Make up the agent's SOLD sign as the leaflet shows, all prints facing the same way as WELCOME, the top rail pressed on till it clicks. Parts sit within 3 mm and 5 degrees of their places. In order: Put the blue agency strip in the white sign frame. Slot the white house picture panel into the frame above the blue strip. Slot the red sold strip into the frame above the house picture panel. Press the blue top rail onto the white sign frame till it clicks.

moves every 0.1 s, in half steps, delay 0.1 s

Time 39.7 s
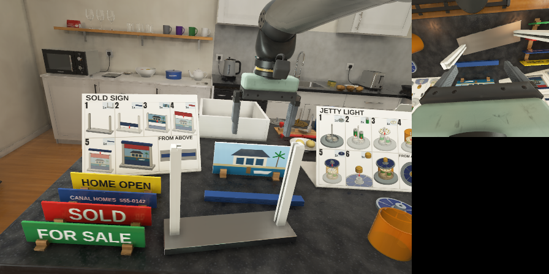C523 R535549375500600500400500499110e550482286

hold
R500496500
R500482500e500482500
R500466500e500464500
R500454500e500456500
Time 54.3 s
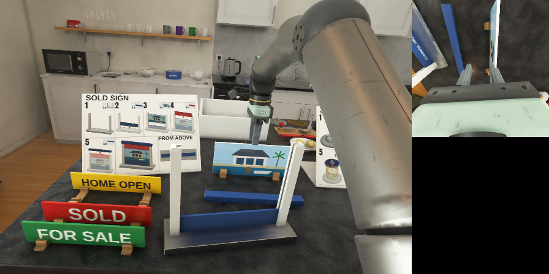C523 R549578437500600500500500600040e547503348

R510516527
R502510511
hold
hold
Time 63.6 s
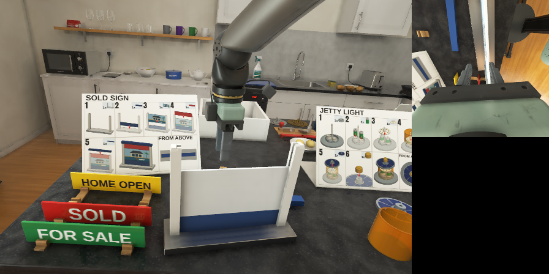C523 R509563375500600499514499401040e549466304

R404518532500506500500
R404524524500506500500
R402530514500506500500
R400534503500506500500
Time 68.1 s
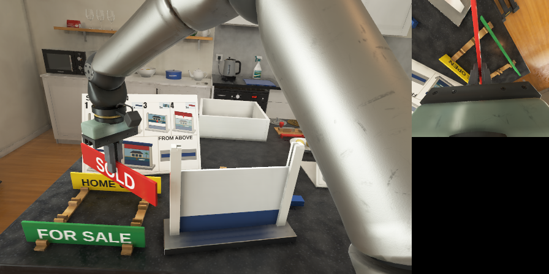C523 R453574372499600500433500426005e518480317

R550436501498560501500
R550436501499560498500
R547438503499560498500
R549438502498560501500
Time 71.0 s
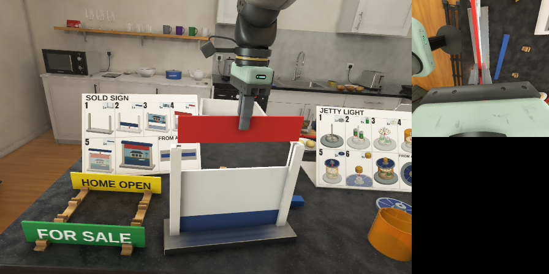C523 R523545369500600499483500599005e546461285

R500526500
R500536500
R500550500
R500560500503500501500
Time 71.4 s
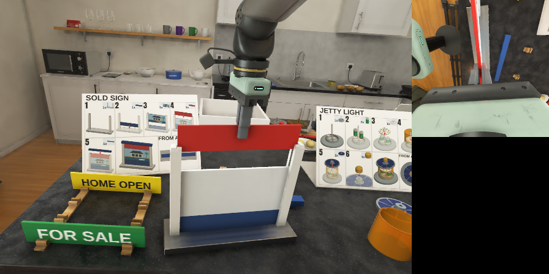C523 R523552369500600500483500599005e545462288

R500550500
R499530498
R500514500
hold
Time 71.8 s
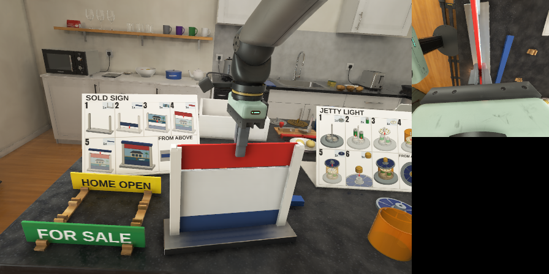C523 R523561369500600501483499599005e544462290

R502500499
hold
R500500500500500500540
R500500500500500500540
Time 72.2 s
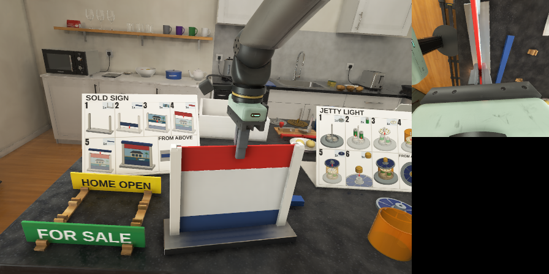C523 R523561369500600501483499599016e544462290

R500500500500500500540
R500500500500500500521
hold
hold
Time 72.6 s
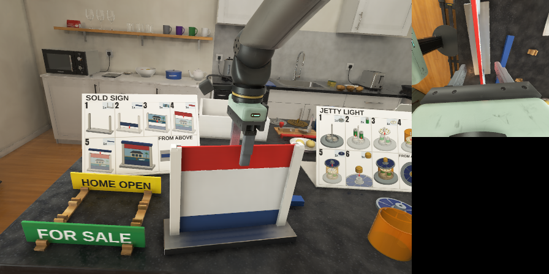C523 R523561369500600501483499599066e544462290

R500498500
R500482500
R500464500
R500448507
R503440522499502498500
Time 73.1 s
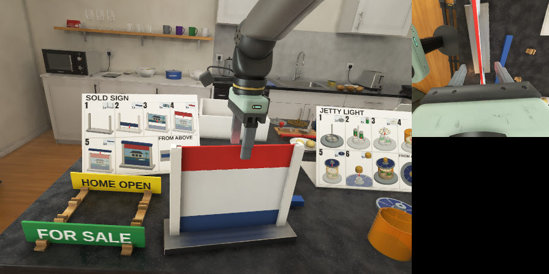C523 R523552370500600501483499599066e545462288

R510458553497504499500
R519486581498506501500
R527524585500506500500
R531552570500508500500
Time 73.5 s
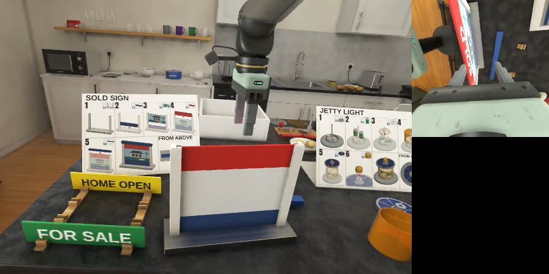C523 R528552386500600499487501599066e542465299

R534572552500508500500
R533586540502506499500
R535592532502506499500
R535592528502506499500
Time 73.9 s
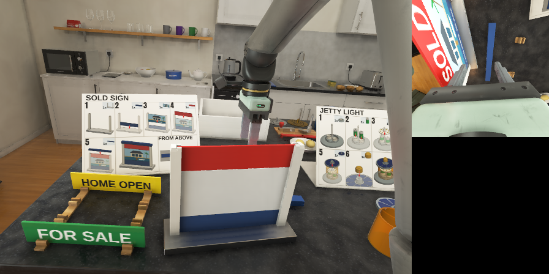C523 R535568394500600499492501600066e541471313

R532590527500506500500
R531590525501506502500
R532592527503508501500
R531590525502506499500
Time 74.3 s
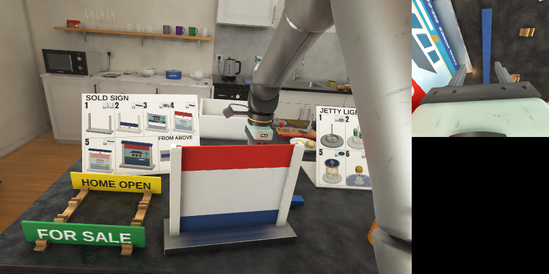C523 R543592401500600500498500600066e541479326

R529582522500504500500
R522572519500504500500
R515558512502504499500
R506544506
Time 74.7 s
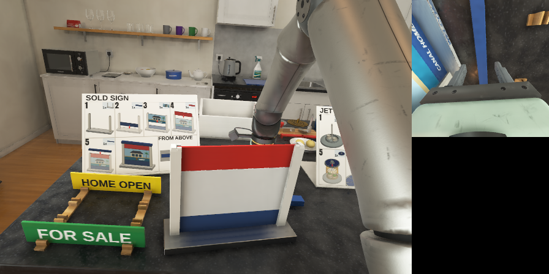C523 R547606404500600500501500600066e541488336

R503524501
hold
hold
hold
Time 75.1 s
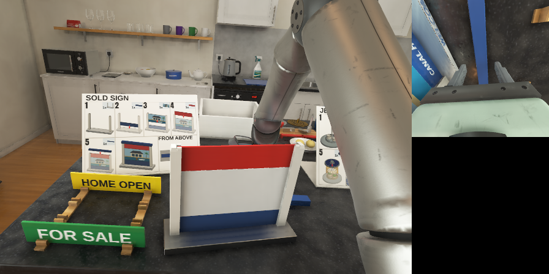C523 R547609405500600500501500600066e541490337

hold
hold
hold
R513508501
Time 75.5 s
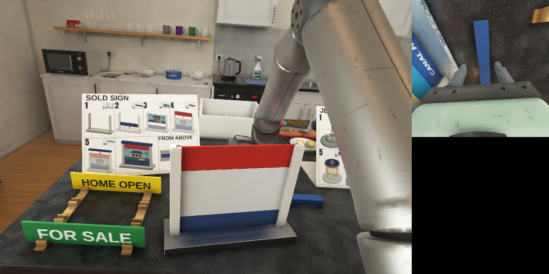C523 R547609405500600500501500600066e541490337

R528518503
R539524505
R542526506
R542526506
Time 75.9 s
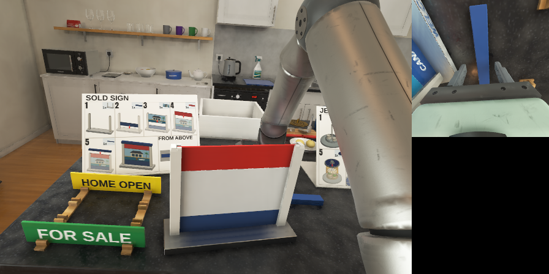C523 R556614406500600500501500600066e545493340

R542526506
R538524504
R531520504
R517512501
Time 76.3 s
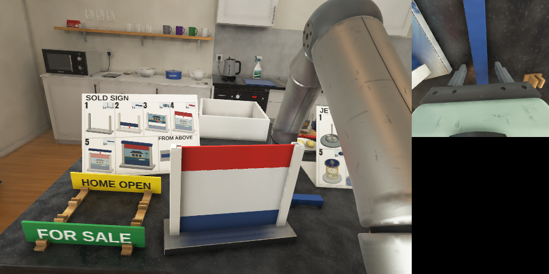C523 R564619407500600500501500600066e550496344

hold
hold
hold
R500500500500500500460
R500500500500500500460
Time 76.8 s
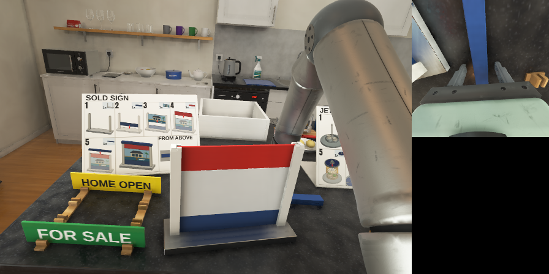C523 R564619407500600500501500600066e550496344

R500500500500500500460
R500500500500500500469
hold
hold
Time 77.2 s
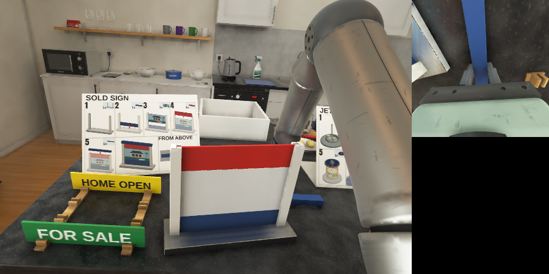C523 R564619407500600500501500600031e550496344

R500496500
R500480500
R497458499
R485434491500498500500
R472416482500496500500
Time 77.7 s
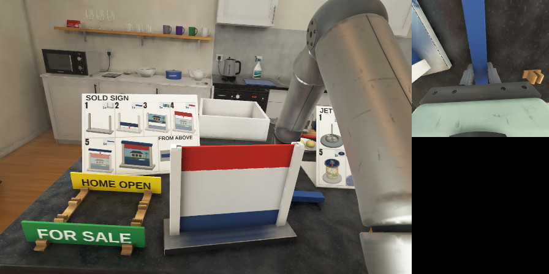C523 R563613406500600500501500600031e549491339

R461408473500494500500
R452410469498494501500
R449410469498494501500
R450410468499494498500
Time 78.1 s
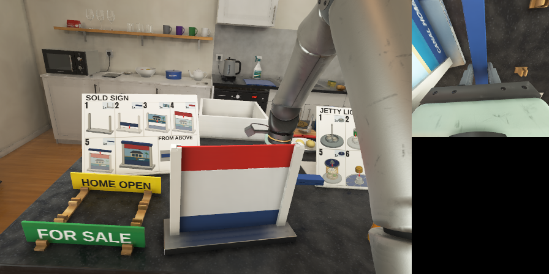C523 R554593400500600500496500600031e545479326

R450410468500494500500
R449412466498494501500
R451412465498494501500
R449412466500494500500
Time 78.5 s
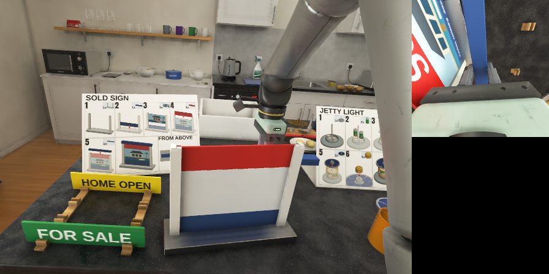C523 R543572393500600500492500600031e543470311

R448412464500494500500
R449416459499494498500
R451424446497494499500
R453438435498494501500
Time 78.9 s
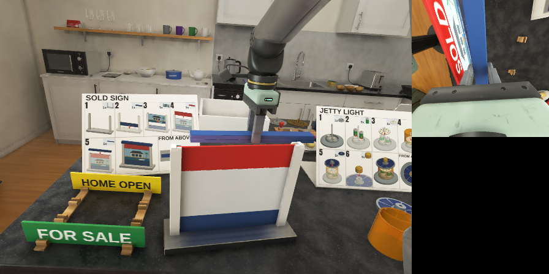C523 R531553384501600501487500599031e543464297

R463464431500494500500
R471492438500494500500
R483514463
R495526484
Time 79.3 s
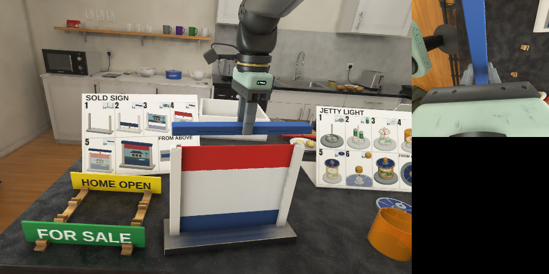C523 R524547370500600501483499598031e546461286

R499520496
hold
R500500500
hold
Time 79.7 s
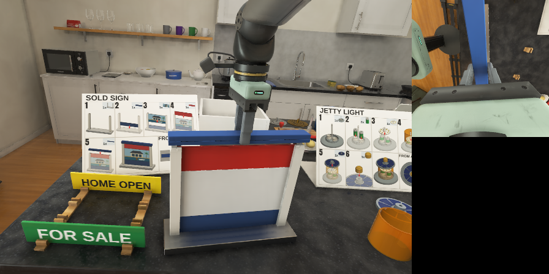C523 R524551369500600500483500598031e546461286

hold
hold
R500504500
R501508502
R501512502
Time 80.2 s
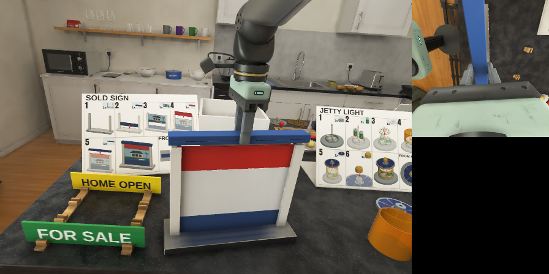C523 R524551369500600500483500598031e546461287

R500514500
R500514500
R500514500
R500514500
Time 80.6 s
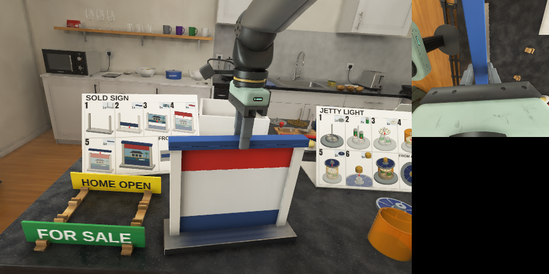C523 R524555369500600500483500599031e545462288

R500514500
R502514499
hold
R502508499
R502502499
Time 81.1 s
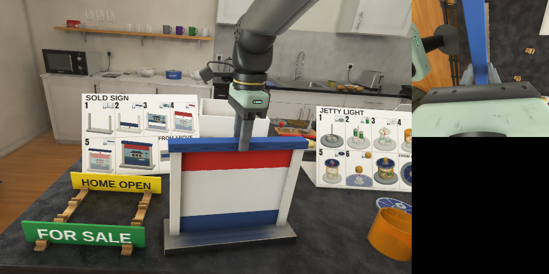C523 R524555369500600500483500598031e545462288

R502498499
R502494499
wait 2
R502494499500500500539
hold
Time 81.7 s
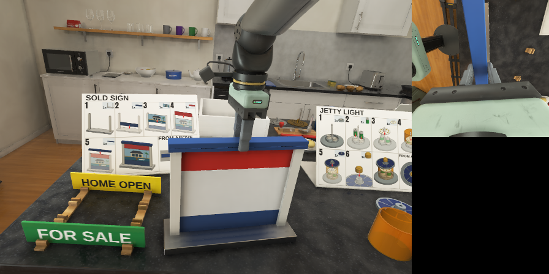C523 R524555369500600500483500598045e545462288

hold
hold
R498494501
R500480500
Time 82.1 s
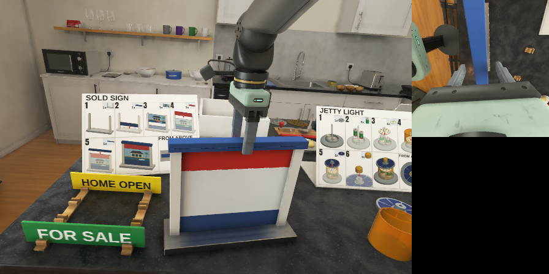C523 R524554369500600500483500598070e545462287

R500464500
R500448500
R500438500
R500436500
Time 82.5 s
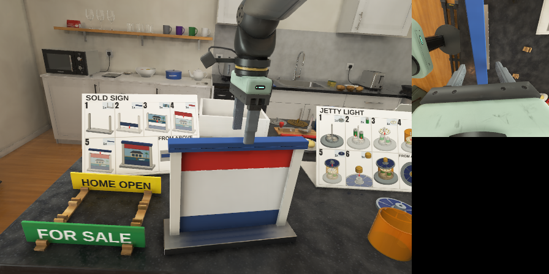C523 R524545369500600500483500598070e547461284

R500444500
R500458500
R500474500
hold
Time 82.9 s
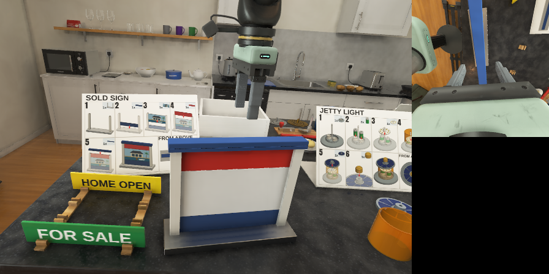C523 R524534369500600500483500598070e548461282

hold
hold
hold
hold
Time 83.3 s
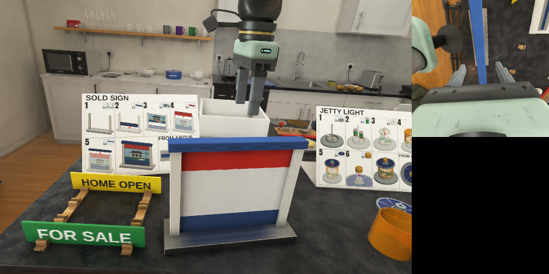C523 R524533369500600500483500598070e548461282

hold
hold
hold
hold
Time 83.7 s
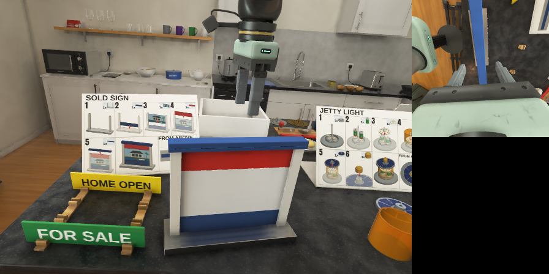C523 R524533369500600500483500598070e547461282

hold
